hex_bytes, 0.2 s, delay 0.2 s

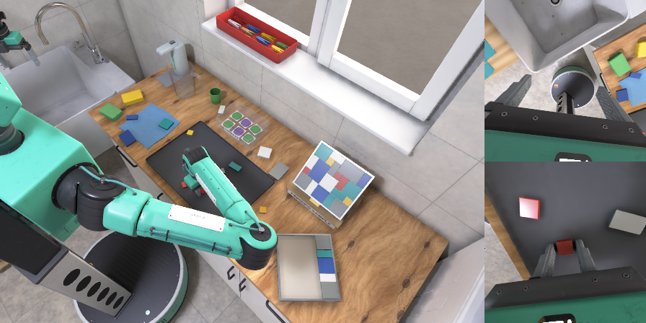R -154 1045 577, 0 100 0, 74 0 67, 36. L -855 762 976, 0 100 0, 100 0 9, 110. Base. Camera 1065, 0 83 56, 100 0 0

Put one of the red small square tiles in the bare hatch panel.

7FE801808800800800D28800800800800800800000800800800
